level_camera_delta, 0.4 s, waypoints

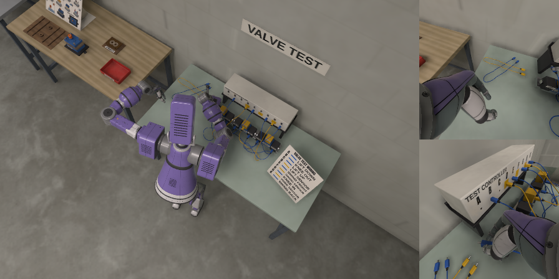R 84 2031 1246, -12 78 61, 93 31 -21, 1, tips 15 35 123, 16 58 124, 6 45 63, -10 43 56. L -275 1955 1183, 49 79 -37, 0 -42 -91, 14, tips 15 -26 124, 15 -68 125, 6 -44 74, -10 -40 66. Base. Camera 2198, 2 91 41, 100 -2 0

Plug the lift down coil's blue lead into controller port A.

R546481480496539500499t502518494i503482493m500500500r500501500 L500499500500500500499t500500500i500500500m500500500r500500500 B500500500
